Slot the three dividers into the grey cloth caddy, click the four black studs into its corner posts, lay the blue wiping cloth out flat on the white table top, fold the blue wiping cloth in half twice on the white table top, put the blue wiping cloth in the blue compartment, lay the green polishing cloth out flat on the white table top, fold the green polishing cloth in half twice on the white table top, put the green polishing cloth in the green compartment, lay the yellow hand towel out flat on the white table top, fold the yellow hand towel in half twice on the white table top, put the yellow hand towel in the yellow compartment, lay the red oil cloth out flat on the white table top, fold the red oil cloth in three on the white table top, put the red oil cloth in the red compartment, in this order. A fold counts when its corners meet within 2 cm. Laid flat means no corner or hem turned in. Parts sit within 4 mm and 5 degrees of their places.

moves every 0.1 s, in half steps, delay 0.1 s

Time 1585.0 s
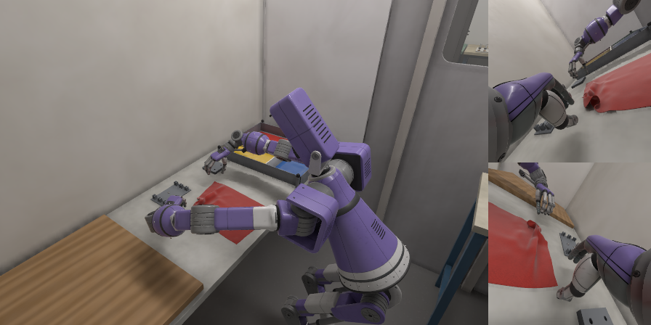C532 R456724587475596485417471452069t515505624i521589625m504589625r487589622e545681566 L424726513511583555484556419024t515473624i521434626m504434625r487433622e465668431

L502500500
hold
hold
R509498496500502500500
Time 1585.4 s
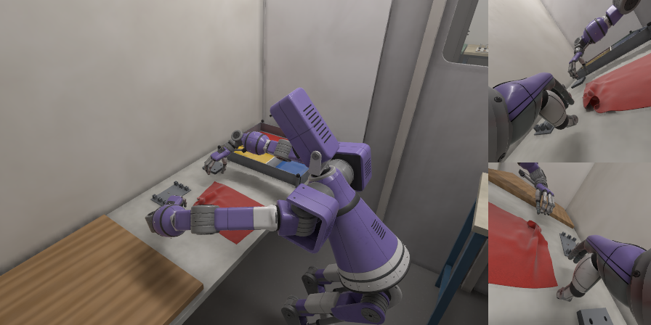C532 R456724587475596485417471452069t515505624i521589625m504589625r487589622e545681566 L424726513511583555483556419024t515473624i521434626m504434625r487433622e465668431

R520496489500504500500
R537498482502506498500
R546494469500508498500
R553494462500510498500
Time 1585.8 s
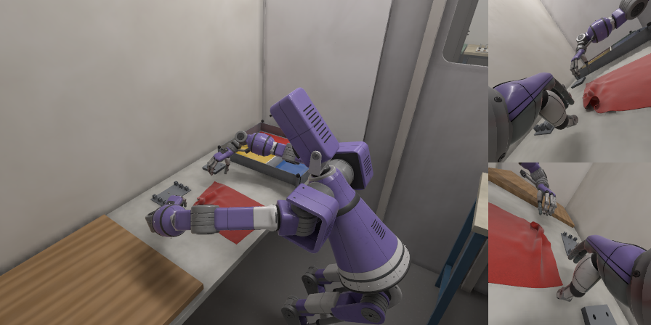C532 R461723584476596487415472455069t515505624i521589625m504589625r487589622e556690573 L424726513511583555483556419024t515473624i521434626m504434625r487433622e465668431

R552490458500510500500
R554490457500508498500
R553492464500508498500
R554494467500510498500e566500520
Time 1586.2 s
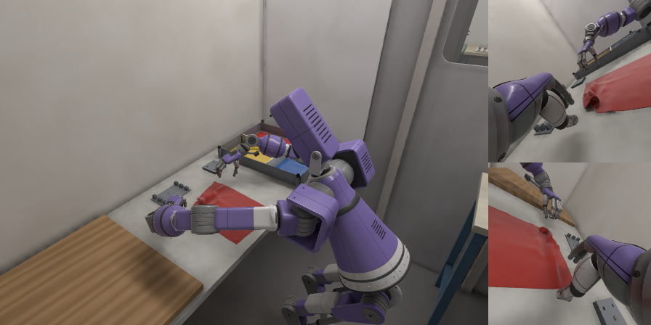C532 R473722576476596490412474461069t515505624i521589625m504589625r487589622e574697580 L424726513511583555483556419024t515473624i521434626m504434625r487433622e465668431

R558492467502510498500
R550492468500508498500
R535494474500506498500
R521496483
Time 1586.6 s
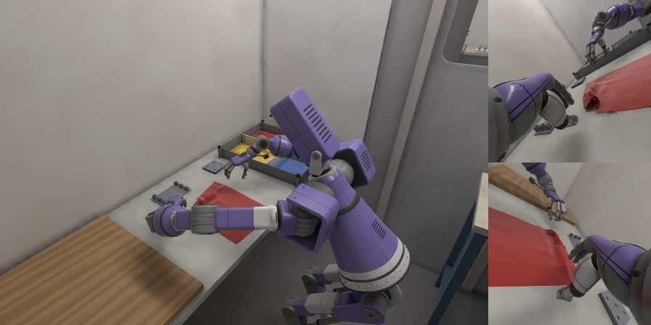C532 R485720569476597492409475468069t515505624i521589625m504589625r487589622e588697584 L424726513511583555483556419024t515473624i521434626m504434625r487433622e465668431

R509500494
R502500500
hold
hold
L502500500
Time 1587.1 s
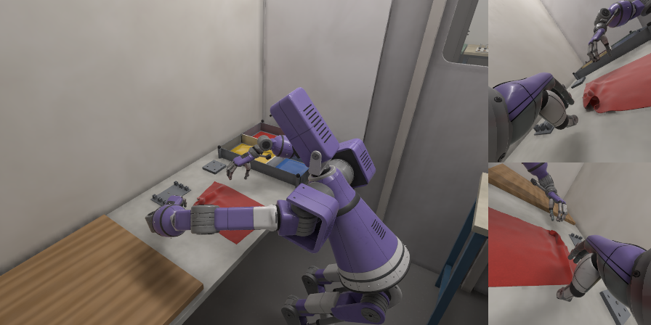C532 R486720568476597492408475469069t515505624i521589625m504589625r487589622e591697584 L424726513511583555483556419024t515473624i521434626m504434625r487433622e465668431

L504500499 B502501500
L508500498 B504501500
L509500496 B505501500
L513500495 B507502500
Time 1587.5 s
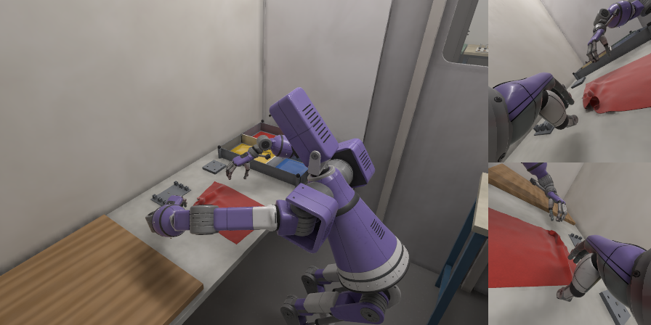C532 R485720568476597492408475468069t515505624i521589625m504589625r487589622e590697584 L424726513511583555484556419024t515473624i521434626m504434625r487433622e464667430

L517500494 B508503500
L519502494 B510504500
L521502491 B511504500
L523500493 B512504500
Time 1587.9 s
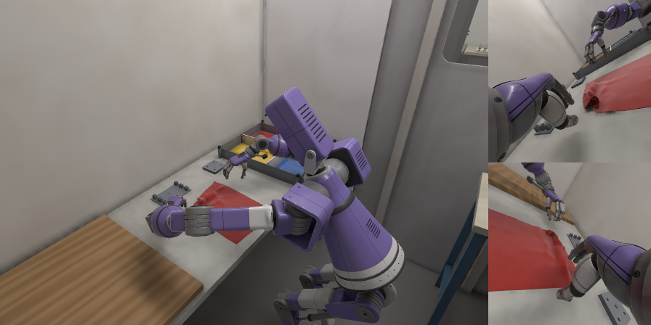C532 R481720569476597492408475468069t515505624i521589625m504589625r487589622e586697586 L424726513511583555484556419024t515473624i521434626m504434625r487433622e461665427

L527500492 B513504500
L529500492 B514504500
L528500490 B515504500
L530500489 B515505499
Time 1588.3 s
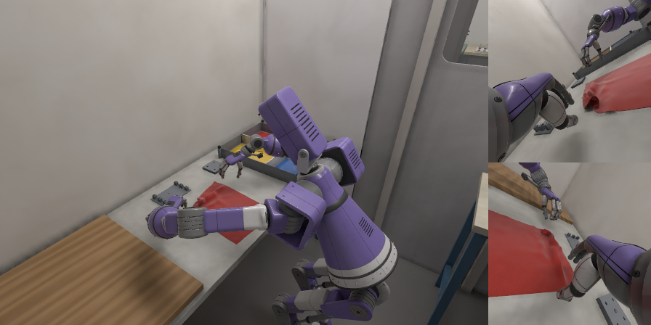C532 R476720571476597492408475468069t515505624i521589625m504589625r487589622e581697587 L424726513511583555484556419024t515473624i521434626m504434625r487433622e456663423

L531500491 B515505499
L530500489 B516505500
L530500489 B516505500
L529502492 B515505500
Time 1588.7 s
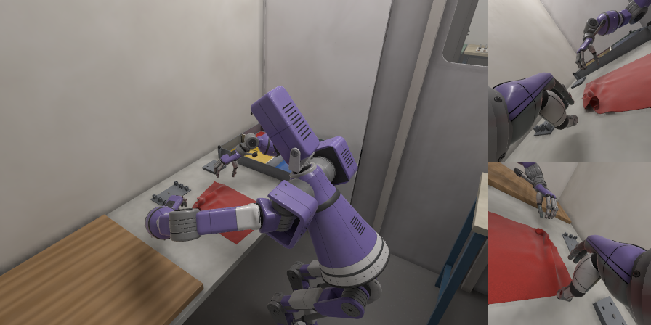C532 R469720574476597492408475469069t515505624i521589625m504589625r487589622e574697590 L424726513511583555483556419024t515473624i521434626m504434625r487433622e451662420

L529500492 B514505500
L529498492 B513504500
L523500491 B512504500
L523500493 B511504500
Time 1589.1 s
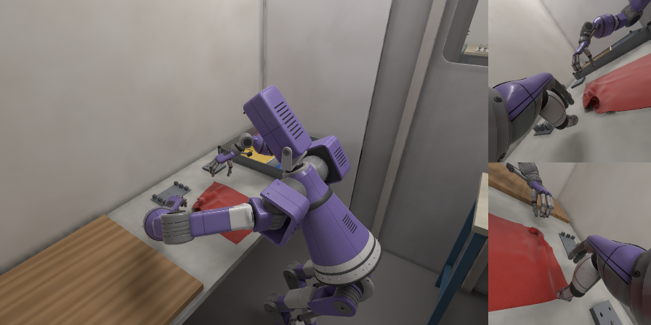C532 R463720576476597492408475469069t515505624i521589625m504589625r487589622e568697592 L424726513511583555483556419024t515473624i521434626m504434625r487433622e446661417

L519500494e506494490 B510503500
L517498494 B508503500
L514498497 B507502500
L511500495 B505501500
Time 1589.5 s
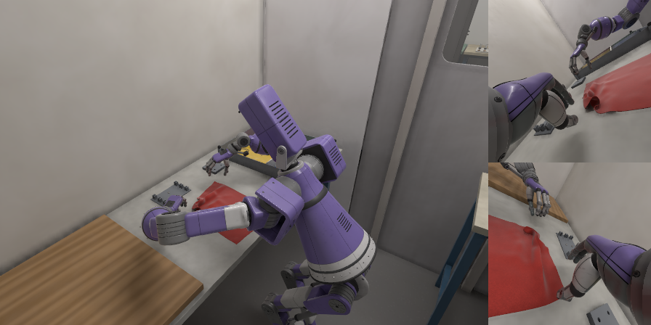C532 R459720577476597492408475469069t515505624i521589625m504589625r487589622e564696593 L424726513511583555483556419024t515473624i521434626m504434625r487433622e443660415

L507500496 B504501500
hold
L502500500
hold
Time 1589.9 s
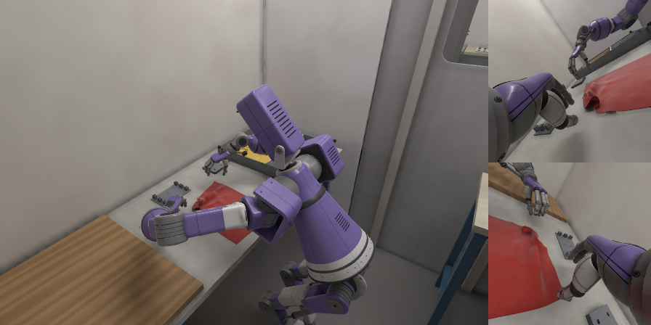C532 R457720577476597492408475469069t515505624i521589625m504589625r487589622e562697594 L424726513511583555483556419024t515473624i521434626m504434625r487433622e442661414

hold
hold
Lt500501500i500499500m500499500
L502504502504504499500r500499500
L505508505510508498500t500503500i500497500m500497500r500498500
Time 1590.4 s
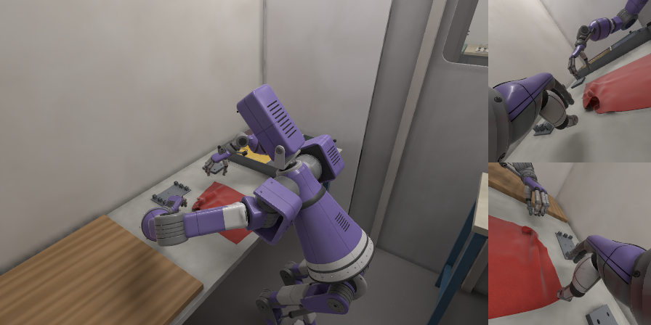C532 R458720577476597492408475469069t515505624i521589625m504589625r487589622e562697594 L424726513511583555483556419024t515473624i521433626m504434625r487433622e442661414

L508514508515514495500r500498500e493540514
L508518510519518494500t501503500r500498500
L509522512521518493500t501503500i500498500m500498500r500497500e491556525
L509522514521516493500i500498500m500498500
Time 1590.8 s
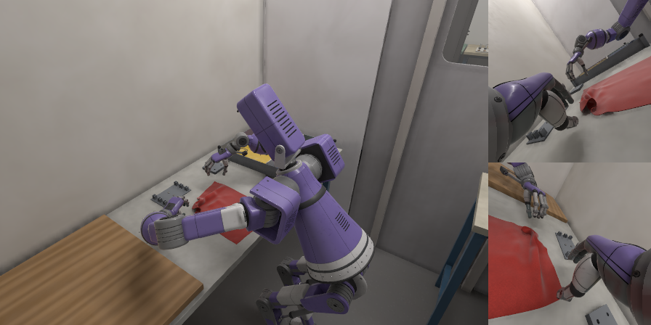C532 R458720577476597492408475469069t515505624i521589625m504589625r487589622e562696594 L426728515520576562478565427030t515476624i521431626m504431625r487431622e440668418

L509518512514512497500t500501500
L509512514508508498500
L509510514
L509506514
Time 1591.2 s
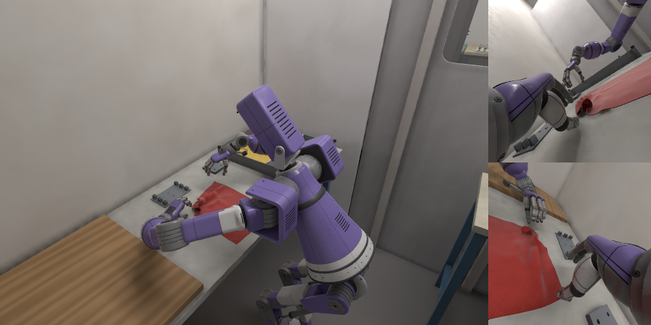C532 R458720577476597492408475469069t515505624i521589625m504589625r487589622e562697594 L428732518528568567473573437034t515478624i521429626m504429625r487428622e439676423

L507506515
L508506517
L507504515
L507502511
